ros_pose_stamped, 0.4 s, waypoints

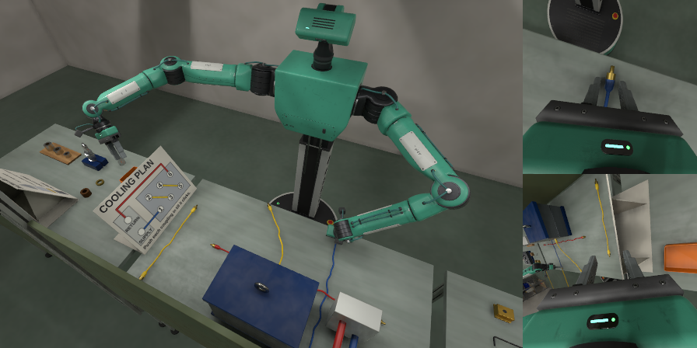R 591 -683 354, 25 49 -84, 0 -86 -50, 50. L 376 263 25, -38 -5 -92, -13 99 0, 34. Base. Camera 1063 225 1138, -60 -30 -74, -43 90 -2
right_pose: {position: {x: 0.5913, y: -0.6827, z: 0.3544}, orientation: {x: -0.958, y: 0.033, z: -0.121, w: 0.259}}
right_gripper: {position: 0.0499}
left_pose: {position: {x: 0.3759, y: 0.2635, z: 0.0248}, orientation: {x: 0.061, y: -0.979, z: 0.015, w: 0.195}}
left_gripper: {position: 0.0344}
base: {forward: 0.0000, left: 0.0000, turn_left: 0.000}

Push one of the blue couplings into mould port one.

right_pose: {position: {x: 0.5911, y: -0.6827, z: 0.3545}, orientation: {x: -0.958, y: 0.033, z: -0.121, w: 0.259}}
left_pose: {position: {x: 0.3749, y: 0.2636, z: 0.0173}, orientation: {x: 0.061, y: -0.979, z: 0.015, w: 0.194}}
